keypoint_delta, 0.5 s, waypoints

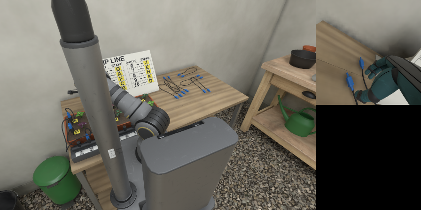R -432 651 843, -7 100 -6, -12 6 99, 40, tips 13 13 105, 18 65 106, 4 64 105. Base. Camera 1544, 0 63 78, 100 0 0

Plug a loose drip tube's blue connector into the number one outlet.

R507518488460501546502494512t500509500i500491500m500492500 B500500500
